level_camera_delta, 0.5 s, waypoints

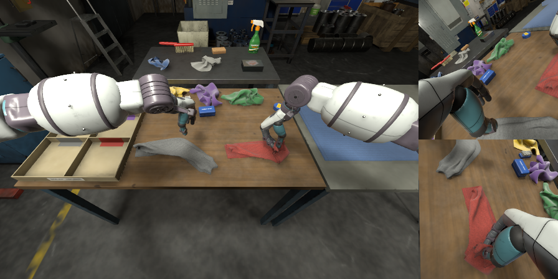R 293 544 424, 36 86 -35, -62 51 60, 2, tips 22 49 152, 29 72 154, 6 71 153. L -90 473 466, 0 100 -1, -29 -1 -96, 44, tips 22 -25 154, 30 -90 155, 6 -90 155. Base. Head 0 50. Camera 1408, 0 77 64, 100 0 0

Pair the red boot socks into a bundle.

R489521509494500493498t502523490i500484493m500495498 L500500500500500500499t500500500i500500500m500500500 B500500500 E499500
